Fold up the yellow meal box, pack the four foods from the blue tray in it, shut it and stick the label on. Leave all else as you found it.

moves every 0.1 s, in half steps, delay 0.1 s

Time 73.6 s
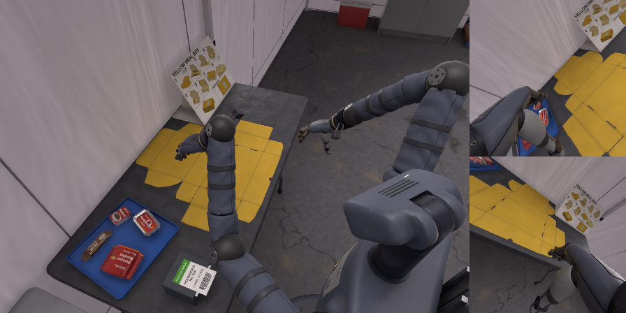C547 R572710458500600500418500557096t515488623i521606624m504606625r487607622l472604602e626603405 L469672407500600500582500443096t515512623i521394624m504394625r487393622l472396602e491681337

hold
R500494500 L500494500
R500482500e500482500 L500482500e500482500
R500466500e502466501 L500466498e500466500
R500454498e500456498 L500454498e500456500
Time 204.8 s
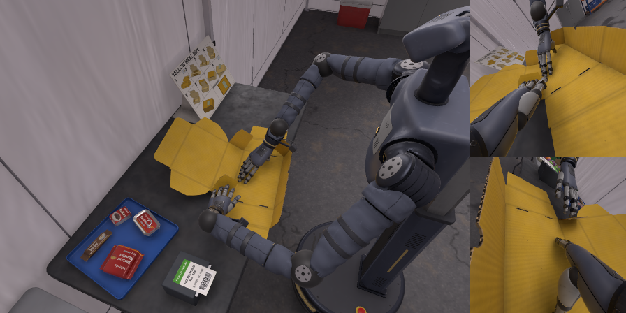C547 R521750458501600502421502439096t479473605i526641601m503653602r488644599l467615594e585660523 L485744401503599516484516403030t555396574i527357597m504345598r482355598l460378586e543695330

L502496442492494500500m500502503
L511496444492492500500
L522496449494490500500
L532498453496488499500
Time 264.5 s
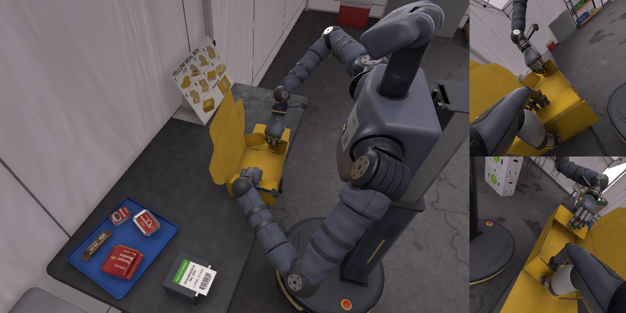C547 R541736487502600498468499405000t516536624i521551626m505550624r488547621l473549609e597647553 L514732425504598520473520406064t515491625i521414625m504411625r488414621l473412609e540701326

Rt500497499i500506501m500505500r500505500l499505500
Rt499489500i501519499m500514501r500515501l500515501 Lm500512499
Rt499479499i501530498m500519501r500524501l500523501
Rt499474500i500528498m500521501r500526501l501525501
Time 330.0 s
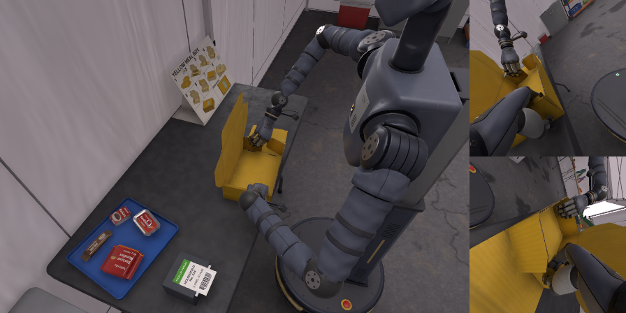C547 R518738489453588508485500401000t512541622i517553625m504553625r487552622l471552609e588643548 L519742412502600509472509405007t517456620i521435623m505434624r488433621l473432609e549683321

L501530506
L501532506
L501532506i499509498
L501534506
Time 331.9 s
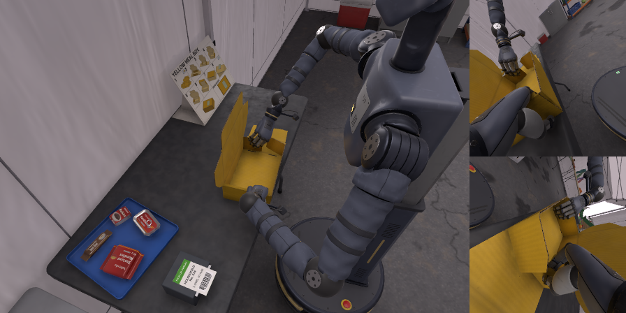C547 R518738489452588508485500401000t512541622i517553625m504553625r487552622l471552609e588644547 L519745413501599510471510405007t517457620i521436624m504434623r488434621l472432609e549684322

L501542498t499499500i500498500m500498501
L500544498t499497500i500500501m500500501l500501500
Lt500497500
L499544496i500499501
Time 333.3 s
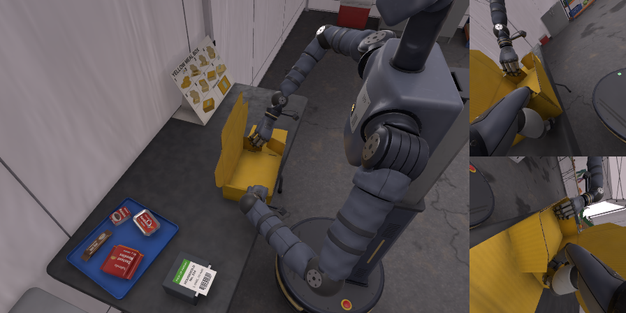C547 R518738489452588508485500401000t512541622i517553625m504553625r487552622l471552609e588644547 L519745413502599511471511405010t516460623i521437624m504433624r488434621l472432609e549684322

L505542495489500488500i500502500m500501500
L507542494491498488500
L507544494490498486500
L507544494490500484500
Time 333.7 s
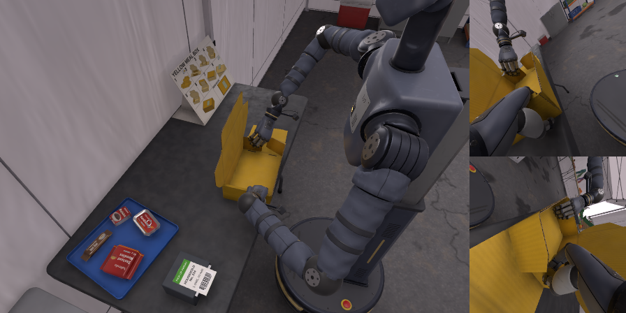C547 R518738489452588508485500401000t512541622i517553625m504553625r487552622l471552609e588643547 L520745413505599510472511405009t515459622i520437624m504434624r488434621l473432609e549684322

L508544492489500482500
L509544494489498482500
Lt503491497m500501500
L508546492
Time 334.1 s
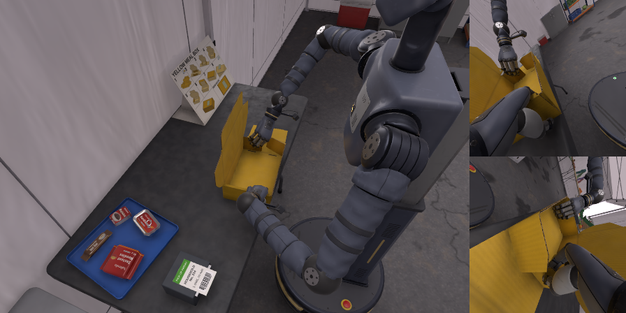C547 R518738489452588508485500401000t512541622i517553625m504553625r487552622l471552609e588643547 L520745413507599509472511405009t513459622i520437624m504435624r488434621l472432609e548684323

L508548492i500502499
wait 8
L507544494t502494498i500501500
L507538494t500499500i500501500l501500500
L507528494t500501500i500499500m500499500r500499500l500499500
L505520495t500503500i500497500m500497500r500497500l500497500
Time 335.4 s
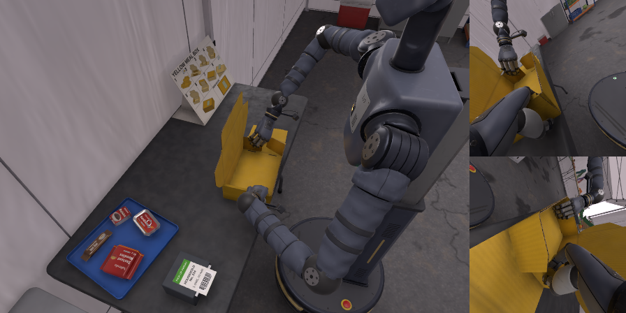C547 R518738489452588508485500401000t512541622i517553625m504553625r487552622l471552609e588643547 L520745413508599509472510405009t512460623i520437624m504435624r488434621l472432609e548684323

L501510498493500489500t501504500i500496500m500495500r500495500l500496500
R501526506 L500500500494500493500t501510500i500493500m500493500r500493500l501494500
L497494503495500495500t501521502i500483501m500485501r500488501l500487500
L494488508496500499500t502527501i500474500m500480501r500486501l500479499
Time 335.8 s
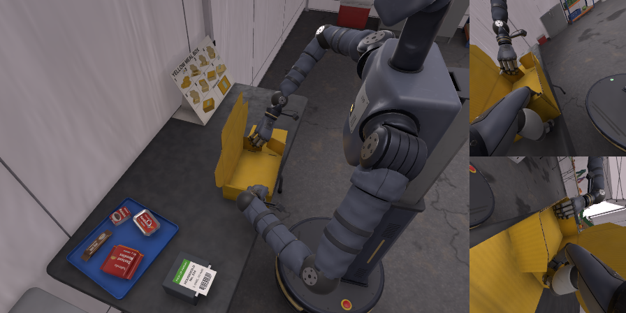C547 R518738489453588508485500401000t512541622i517553625m504553625r487552622l471552609e589643548 L521744412510599505472508404023t513467623i520430624m504429624r488428621l471427609e547684323

L492486510t502521501i501479500m500486501r500487500l501481498
L492490510500500500500t501512500i501493500m500494500l503493499
L494496508500500500500i500504500m500501500l502502500
Lt500502500i500506500m500501500l500504501
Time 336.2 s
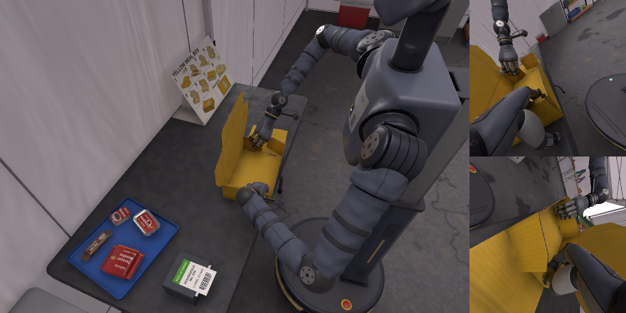C547 R518738489453588508485500401000t512541622i517553625m504553625r487552622l471552609e589643548 L520741413510599504472507404065t515490624i521407625m504413625r488414621l472407608e546683323

Li500504500
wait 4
L496504501
hold
hold
hold
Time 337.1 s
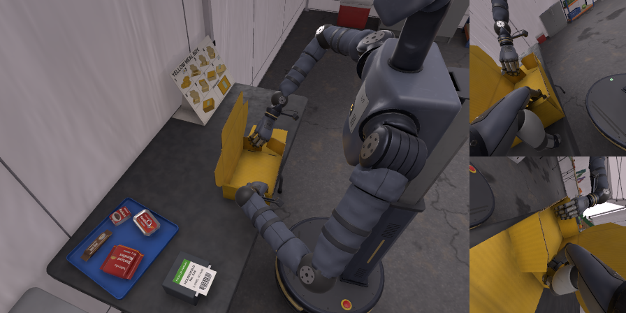C547 R518738489453588508485500401000t512541622i517553625m504553625r487552622l471552609e589643548 L520741413510599504472507404064t515492624i521414625m504413625r488413621l472411609e546683324

L493504504499500496500t500495500i500506500m500505500r500505500l500506500
L489504507498500492500
L485504508498500490500t500495500i500506500m500505500r500505500l500506500
L484502508498500490500t501500500i500501500m499500500r500505500l500504500
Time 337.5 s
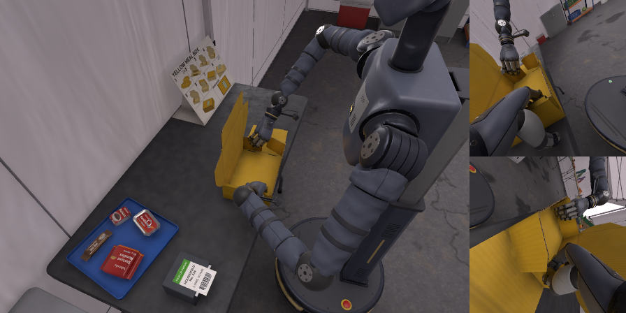C547 R518738489453588508485500401000t512541622i517553625m504553625r487552622l471552609e589643548 L519741414513599504472507404056t515488624i521418625m504417625r488417621l472417609e545683325

L485502506498500490500t501494500i500503500m500501500r500505500
L485504508498500490500t501487499i500506500m500503500r500502500l501500500
L485504508498500490500t501479497i499511499m501506499r500502500
L485504506498498490500t499503500i499500500m500503500r499500500
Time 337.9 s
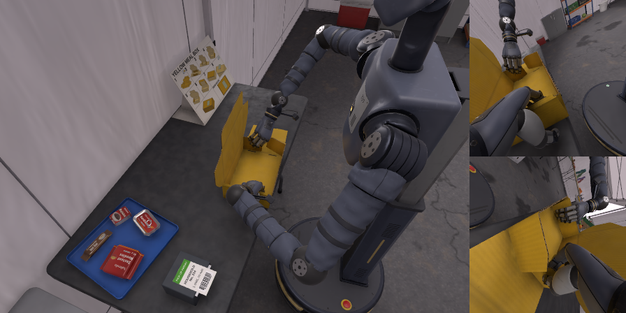C547 R518738489453588508485500401000t512541622i517553625m504553625r487552622l471552609e588643548 L517741415520598502473508404044t516480624i521422625m504419625r488420621l473419609e542684328

Li500497500l500499500
L495502503500500498500
hold
hold
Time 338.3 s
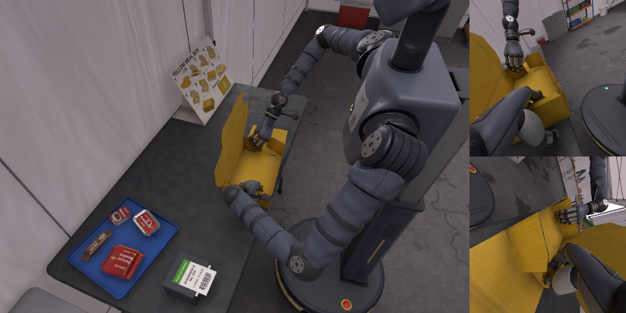C547 R518738489453588508485500401000t512541622i517553625m504553625r487552622l471552609e588643548 L516741415523597502473508404050t515485624i521420625m504421625r487420621l473418609e540684331

Lt500495500i500504500r500504500l500505500
Li500505500r500505500
Lr500501500l500505500
Lt500496500i500505500r500499500l500505500
Lt500496500i500499500l500505500
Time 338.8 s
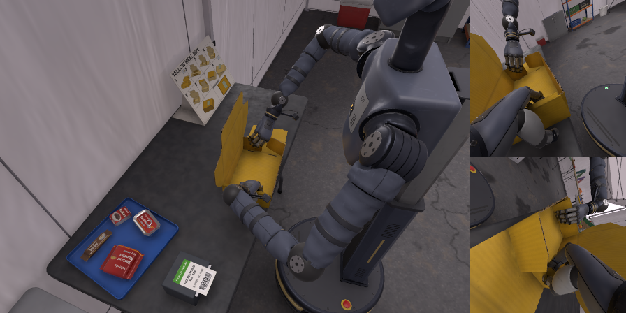C547 R518738489453588508485500401000t512541622i517553625m504553625r487552622l471552609e589643548 L516741415523597502473508404043t515481624i521424625m504421625r487423621l473423609e540684331

Li500499500l500505500
Lt500497500i500499500l500501500
Lt500497500
Lt500497500
Lt500497500
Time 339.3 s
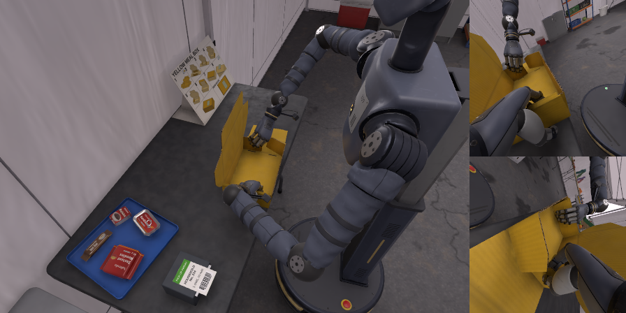C547 R518738489453588508485500401000t512541622i517553625m504553625r487552622l471552609e589643548 L516741415523597502473508404039t515476624i521424625m504421625r487422621l472426609e540684331

Lt500497500
Lt500497500
Lt500497500
Lt500497500
Lt500497500
Lt500497500
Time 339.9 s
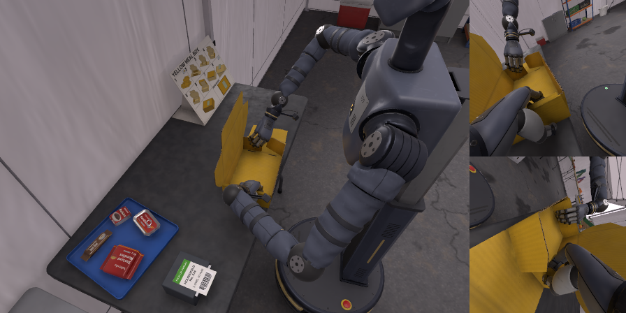C547 R518738489453588508485500401000t512541622i517553625m504553625r487552622l471552609e588643548 L516741415523597502473508404033t515471624i521424625m504421625r487422621l472426609e540684331

hold
Lt500498500
Lt500498500
Lt500503500l500499500
Lt500495498i500505499m500503499r501501500l500501500
Lt501484494i500511498m500506499r501502500
Lt503473489i499516497m500509498r500504500
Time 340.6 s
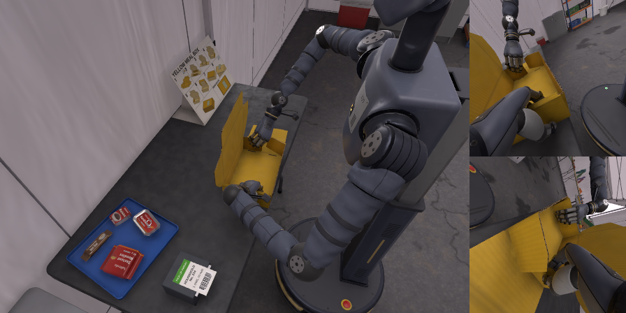C547 R518738489453588508485500401000t512541622i517553625m504553625r487552622l471552609e588643548 L516741415523597502473508404030t515468624i521424625m504422625r487422621l472425609e540684331

Lt503474489i499515497r500504499l500502500
Lt503475489m500505499r500504499l500502500
Lt503476489i500508498m500504500r500504500
Lt502476488r500503500l500502500
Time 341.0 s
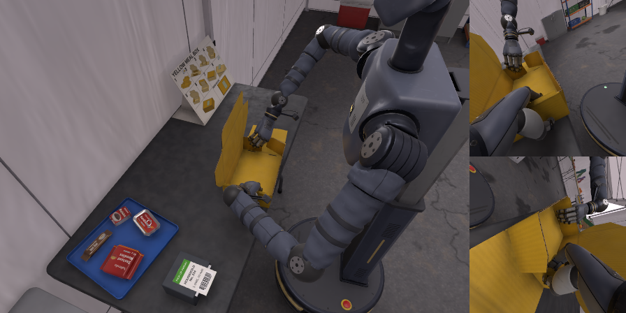C547 R518738489453588508485500401000t512541622i517553625m504553625r487552622l471551609e588643548 L516742414523597501473507404011t516459622i520437623m504430623r488426621l472428609e541684330

Lt502476488i500507498m500503500r500503500
Lt502475488i500507498m500503499r500503500l500502500
hold
Lt502475488i500507498m500502500r500503500l500502500
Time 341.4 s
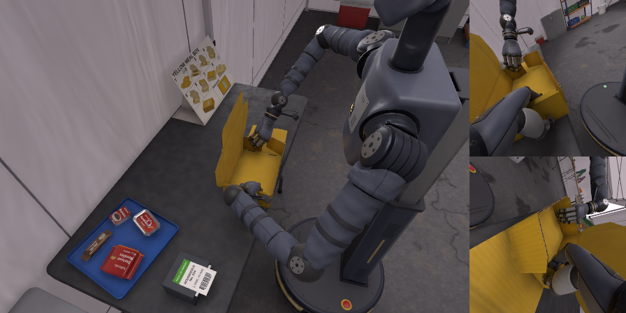C547 R518738489453588508485500401000t512541622i517553625m504553625r487552622l471551609e588643548 L516742414522597501472507404007t516458622i521438623m504434623r488430621l472430609e541684330

Li500508498m500502500r500503500
hold
Li499509497r500502500l501501500
Lr500503500l501501500
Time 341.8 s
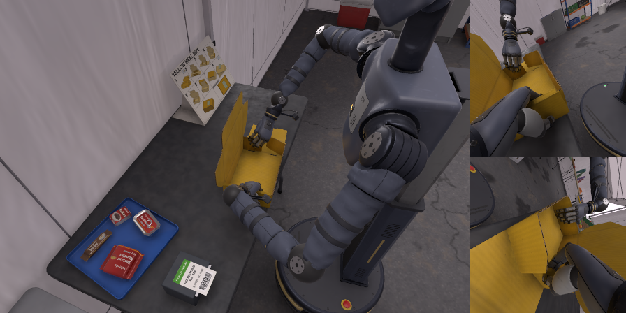C547 R518738489453588508484500401000t512541622i517553625m504553625r487552622l471551609e588643548 L516742414522597501472507404005t516457622i521438624m504436623r488434621l472432609e541684330

hold
Lt501475487r500502500
Lr500503500
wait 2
L494502510r500499500
L494508508r500498500l499500500
